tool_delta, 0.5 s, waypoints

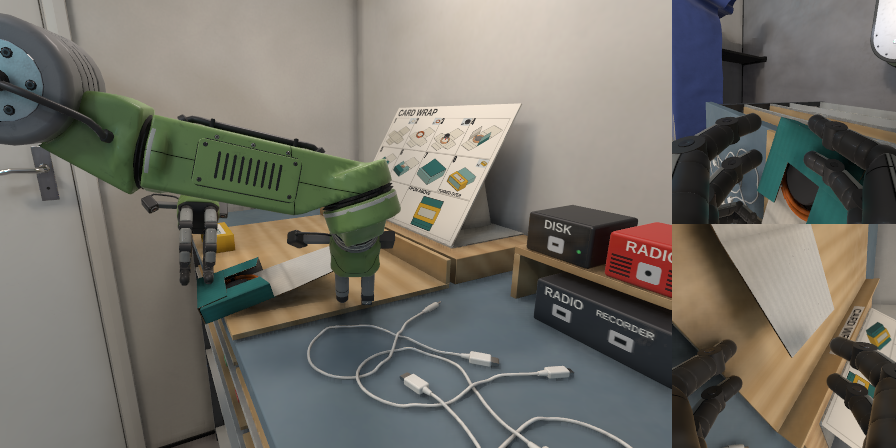R 22 242 618, 1 62 78, 1 -78 62, 80, tips 18 -48 147, 18 48 146, -18 48 146, -18 -48 146. L -225 232 601, 16 64 -75, -30 75 58, 40, tips 19 28 147, 18 -28 147, -18 -28 147, -18 27 146. Base. Camera 308, -1 27 96, 100 3 0

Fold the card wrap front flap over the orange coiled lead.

R518536544499504497501t500500500i500500500m500500500r500499500 L500502502501501500501t500500500i500500500m500500500r500509501 B500500500
